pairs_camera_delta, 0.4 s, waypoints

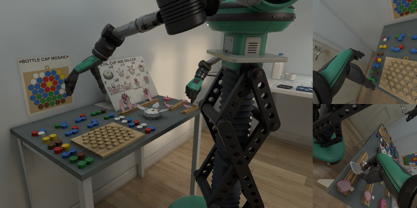R 216 -17 1380, -16 89 42, -53 29 -80, 1, tips 15 35 125, 16 58 126, 6 44 69, -9 40 61, -21 40 55. L -251 -47 844, 0 95 32, 99 -3 11, 96, tips 15 12 123, 21 -106 124, 4 -106 125, -13 -107 122, -28 -104 102. Base. Camera 476, 1 -95 -32

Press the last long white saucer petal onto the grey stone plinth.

R: position x=+0 y=-4 z=-1 rotation rx=+0.0 ry=+0.0 rz=+0.0 grip=-1 thumb thumb_x=+1 thumb_y=+7 thumb_z=-2 index index_x=+1 index_y=-6 index_z=-2 middle middle_x=+0 middle_y=+0 middle_z=-2 ring ring_x=-1 ring_y=+1 ring_z=-2 little little_x=+0 little_y=+0 little_z=+0 | L: position x=+0 y=+0 z=+0 | base forward=+0 left=+0 turn_left=+0.0
